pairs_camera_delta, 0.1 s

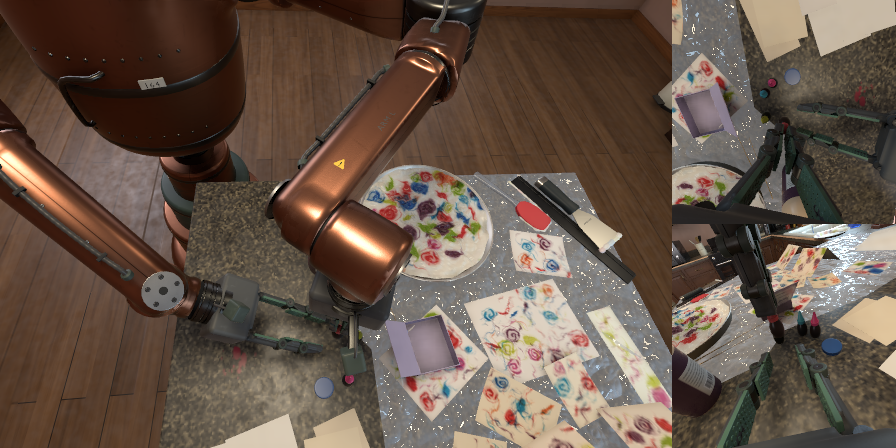R -45 192 620, 81 37 45, -12 86 -50, 40. L 8 159 557, -8 49 87, -96 -28 8, 5. Camera 684, 7 -50 -87

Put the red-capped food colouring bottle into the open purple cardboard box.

R: position x=-33 y=-22 z=-29 rotation rx=+0.2 ry=-0.3 rz=-0.4 | L: position x=+28 y=-24 z=-45 rotation rx=+0.5 ry=-3.2 rz=-5.5 grip=-5
